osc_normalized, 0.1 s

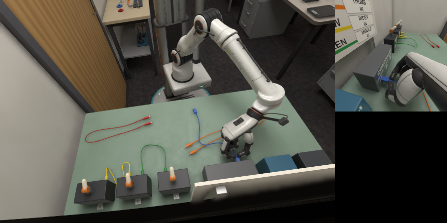R 773 3 29, 55 -10 -83, -20 -98 -1, 0, tips 24 52 155, 26 79 158, 10 64 89, -14 60 80, -31 59 72. Base. Camera 927 -283 748, -56 8 -82, 27 96 -9

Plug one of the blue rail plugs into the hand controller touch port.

[0.000, 0.000, 0.000, 0.000, 0.000, 0.000, 1.00, 0.000, 0.000, 0.000, 0.000, 0.000, 0.000, 0.000, 0.000, 0.000, 0.000, 0.000, 0.000, 0.000, 0.000, 0.000, 0.000, 0.000, 0.000]
